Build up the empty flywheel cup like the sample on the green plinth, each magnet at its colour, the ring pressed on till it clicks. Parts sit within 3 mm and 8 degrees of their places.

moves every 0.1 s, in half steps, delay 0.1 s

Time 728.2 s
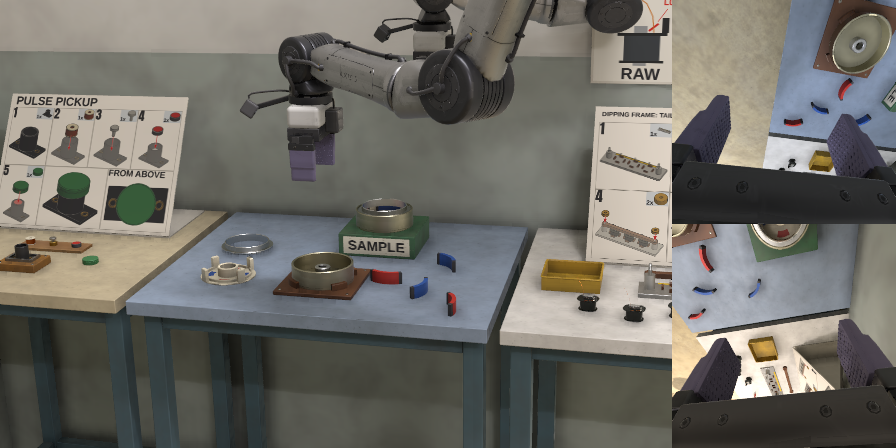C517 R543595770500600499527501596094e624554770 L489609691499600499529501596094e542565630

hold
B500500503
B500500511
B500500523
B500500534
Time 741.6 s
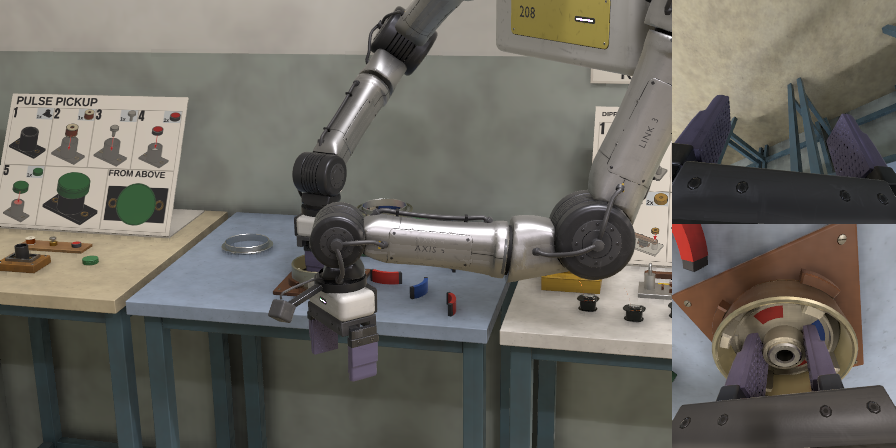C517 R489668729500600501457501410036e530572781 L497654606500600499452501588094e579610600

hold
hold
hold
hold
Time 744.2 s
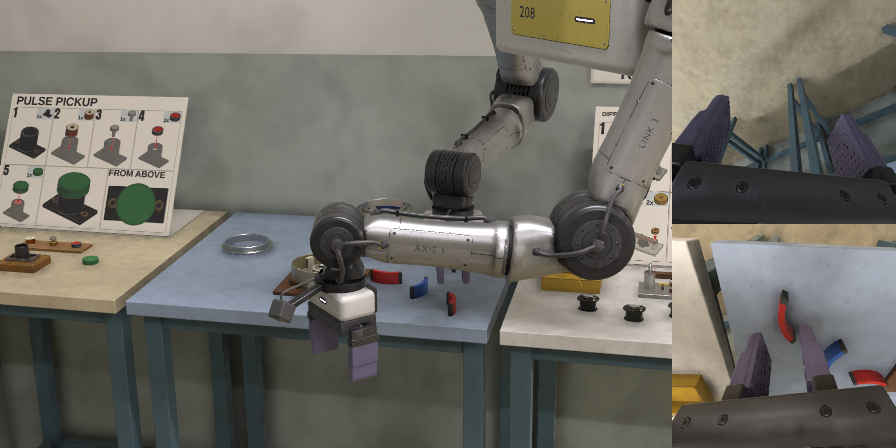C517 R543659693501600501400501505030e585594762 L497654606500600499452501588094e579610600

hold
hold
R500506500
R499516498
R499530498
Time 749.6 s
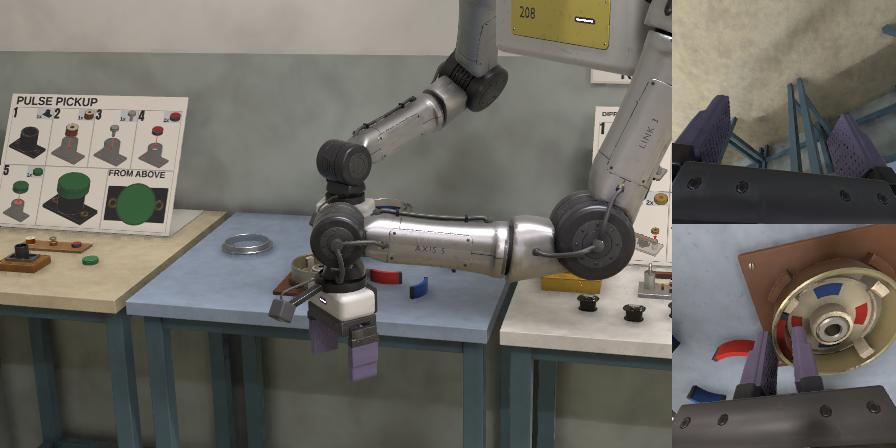C517 R499662727501600500404501527018e562589773 L497654606500600499452501588094e579610600

hold
R500488500500500500512
R505480497
R527486486500506500500
R555496475500514500500
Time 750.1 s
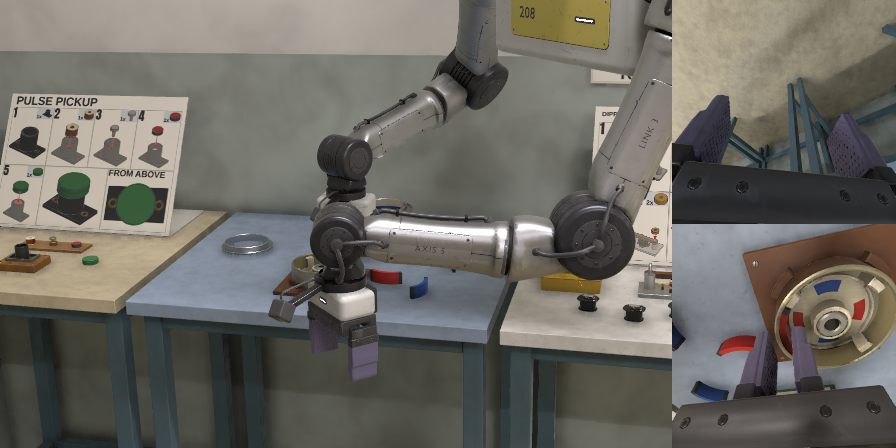C517 R500659726501600500404501527018e562588774 L497654606500600499452501588094e579610600

R587500463500522500500e577512478
R604500455500526500500e597512468
R608500455500526500500e600506464
R595500460500524500500e591498465
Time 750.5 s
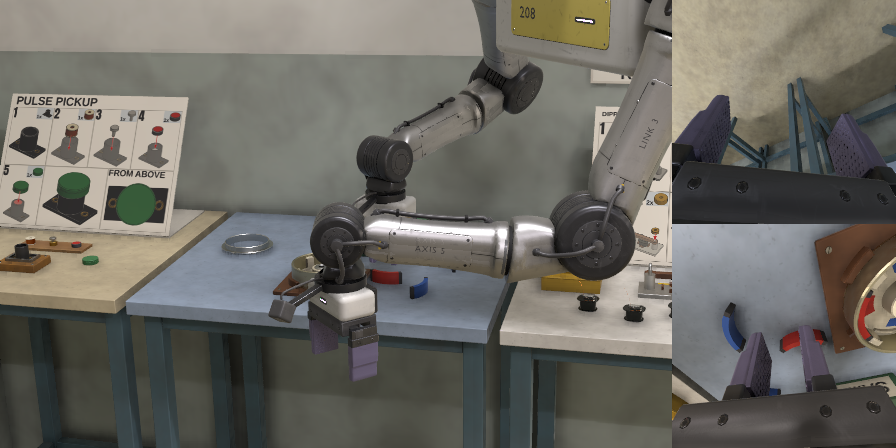C517 R520659718501600500410501543030e577590770 L498654606500600499452501588094e579610600

R564502474500516500500
R530506487500508500500
R509504495
hold
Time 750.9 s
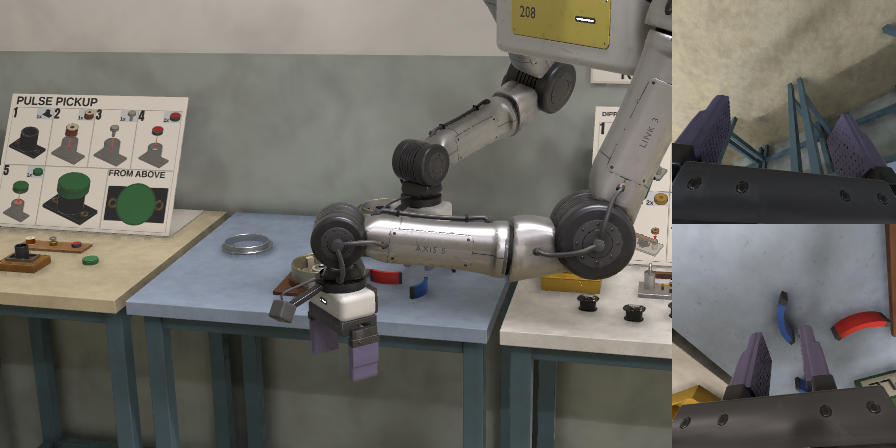C517 R532660713501600500415500553030e591590764 L498654606500600499452501588094e579610600

hold
hold
hold
R498508501
R497518499
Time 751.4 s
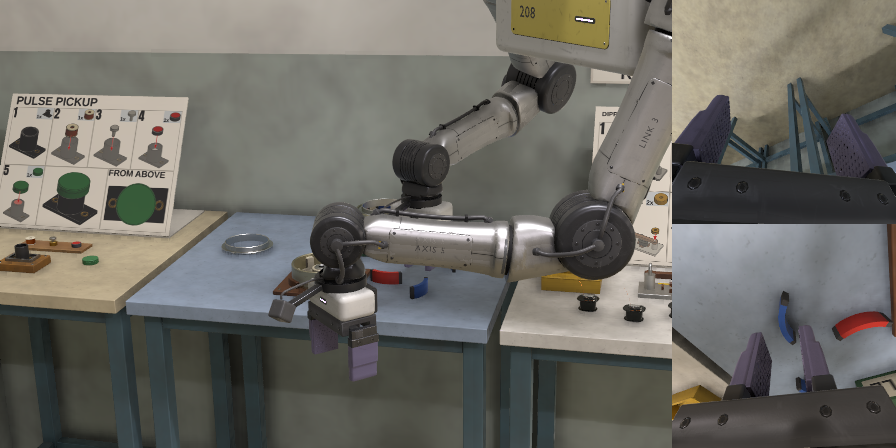C517 R532660713501600500415501553030e592590764 L497654606500600499452501588094e579610600

R499530498
R498540501
R498534501
R498522501
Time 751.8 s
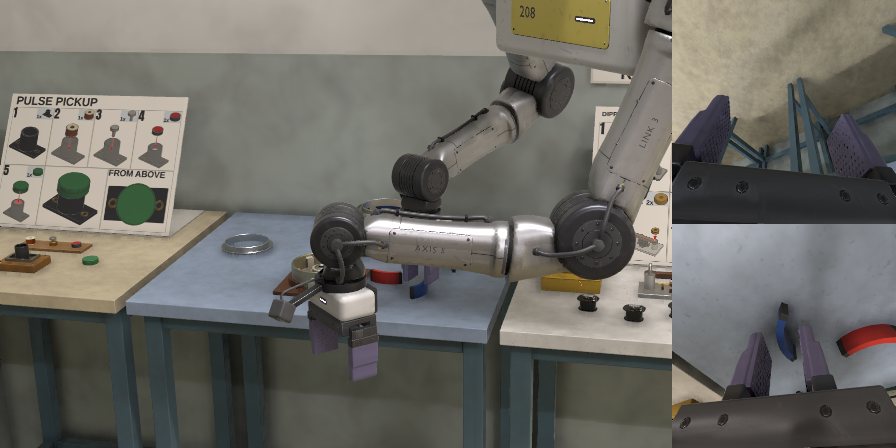C517 R531666713501600500415501553030e591592762 L497654606500600499452501588094e579610600

hold
hold
R500500500
R500500500500500500470
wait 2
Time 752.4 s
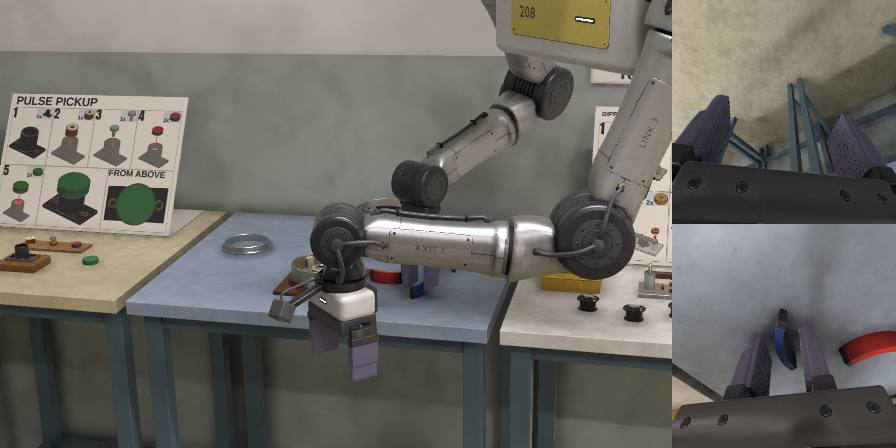C517 R531669713501600500415501553030e590592761 L497654606500600499452501588094e579610600

hold
hold
hold
hold
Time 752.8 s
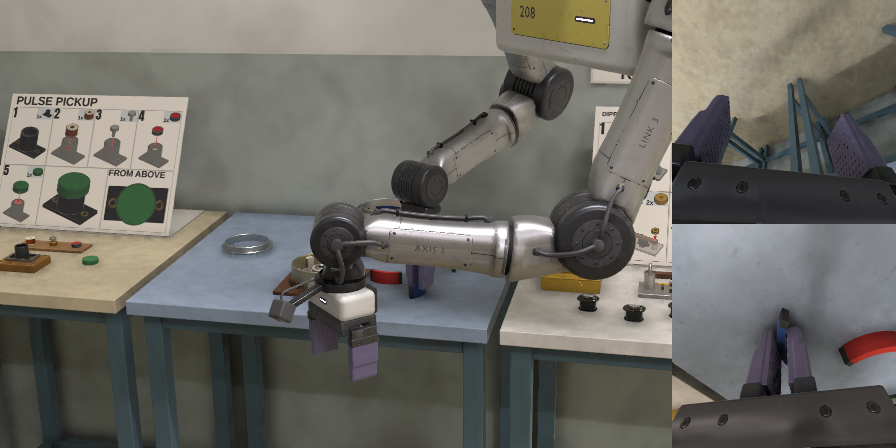C517 R531669713501600500415501553010e590592761 L497654606500600499452501588094e579610600

hold
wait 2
R496476500500504500500
R485450502500514500500
R452432505500540500500
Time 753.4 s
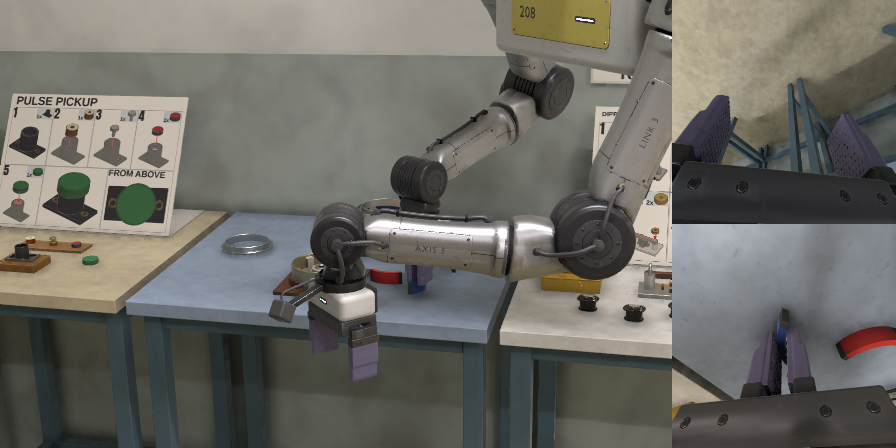C517 R530665713501600500416501555010e590592762 L498654606500600499452501588094e579610600

R419428508500566500500
R394452509500582500500
R383484514500590500500
R380498517500594500500
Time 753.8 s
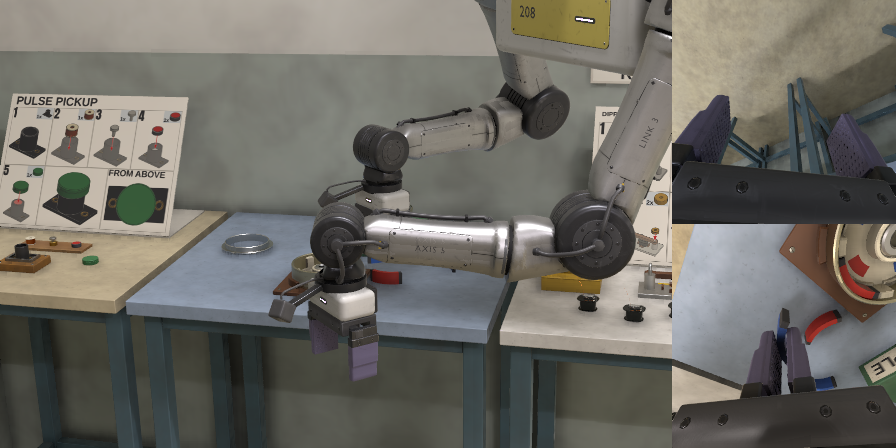C517 R512653716501600499454501589010e587599754 L498654606500600499452501588094e579610600

R386500516500592500500
R403504513500580500500
R424508510502560499500
R459514506503534501500
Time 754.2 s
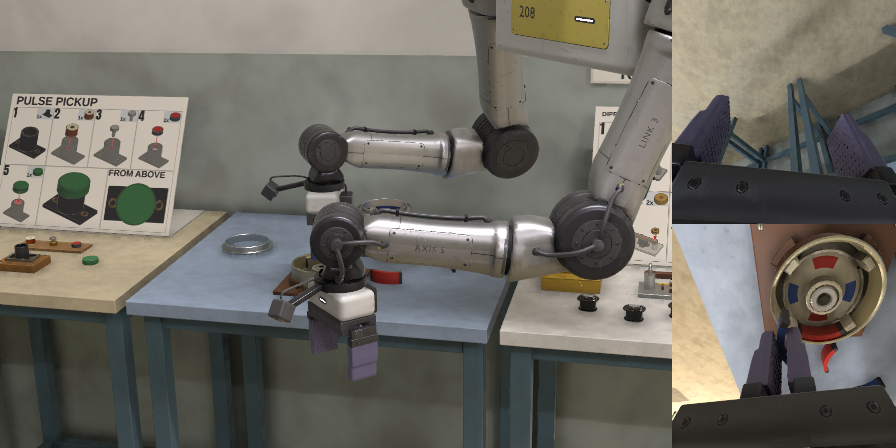C517 R491653719501600498511502599010e571611736 L497654606500600499452501588094e579610601

R485518502501514502500
R498514501
hold
hold
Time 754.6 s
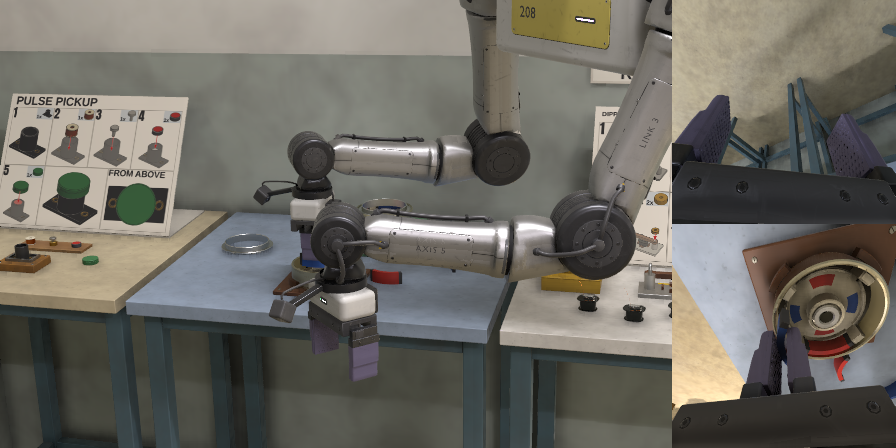C517 R486657720500600499527501596010e567613731 L498654606500600499452501588094e579610600

hold
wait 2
R499502503
R499506503
R498510501
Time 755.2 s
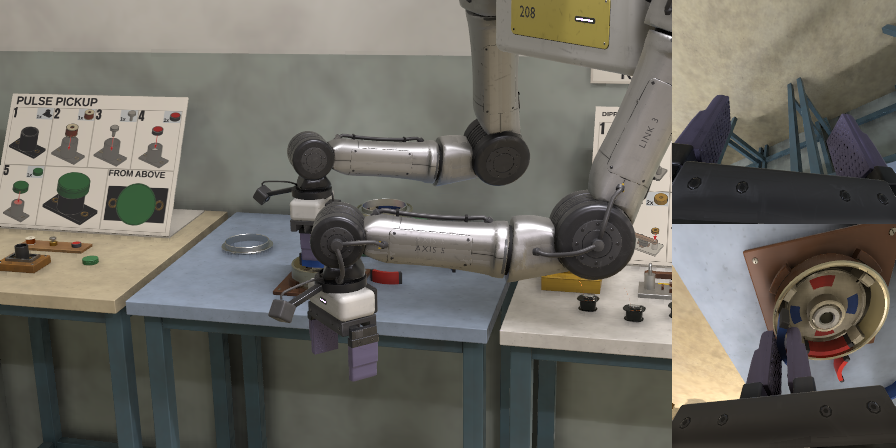C517 R486656720500600499527501596010e567613732 L497654606500600499452501588094e579610600

R499510498
R501510497
R502510499
R500510500
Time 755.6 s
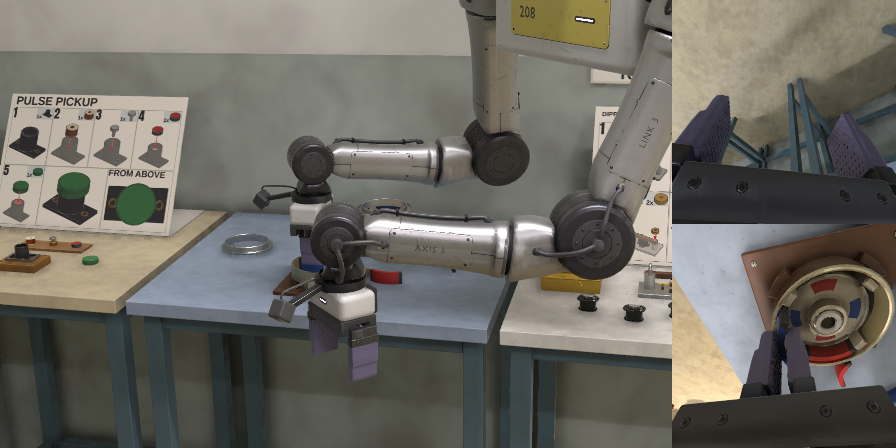C517 R486659720500600499527501596010e567614731 L497654606500600499452501588094e579610600

R500510500
R500510500
R502510499500500500514
R500504500500500500508
